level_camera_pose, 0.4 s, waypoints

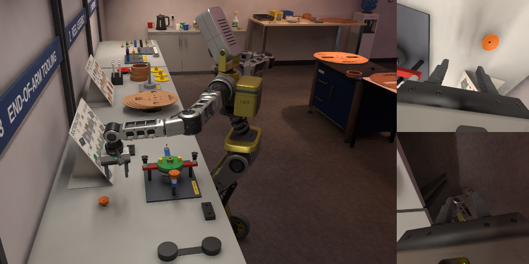R 156 692 2178, 0 100 0, 95 0 33, 42. L -310 771 1186, -3 99 14, -97 1 -25, 62. Base. Camera 877, 1 43 90, 100 -2 0
R539673795500600500595500533042 L423693547497599514403501475062 B500500500

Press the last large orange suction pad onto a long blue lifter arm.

L412700535487598515425500434062
